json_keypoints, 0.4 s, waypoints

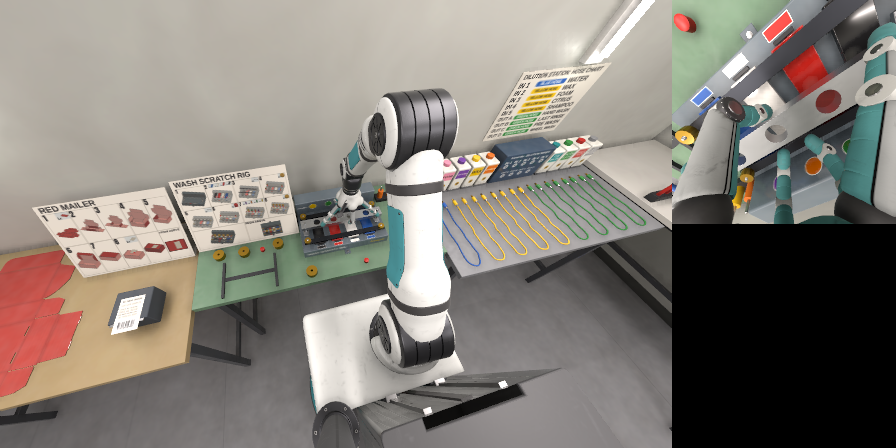R 558 -22 100, 3 1 -100, 100 -2 3, 55, tips 0 -36 147, 113 -37 129, 21 29 146, -21 28 147, -113 -37 129. Base. Head -14 54. Camera 13 168 837, 56 -14 -81, -25 -97 0
{"arm": {"points": [553.7, -23.9, 220.2, 520.3, -21.6, 99.0, 595.2, -23.1, 101.5], "thumb": [0.0, -35.6, 146.7], "index": [112.6, -36.7, 129.1], "middle": [21.3, 28.6, 146.0], "ring": [-20.9, 28.2, 146.8], "little": [-113.3, -36.8, 128.7]}, "base": [0.0, 0.0, 0.000], "head": [-0.250, 0.950]}

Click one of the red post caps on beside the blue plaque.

{"arm": {"points": [508.2, -32.1, 239.9, 472.1, -31.4, 119.5, 546.9, -32.9, 120.3], "thumb": [0.0, -36.3, 146.7], "index": [113.2, -36.7, 128.9], "middle": [21.8, 29.0, 145.9], "ring": [-21.2, 28.5, 146.4], "little": [-112.6, -37.1, 128.7]}, "base": [0.1, -0.1, -0.001]}
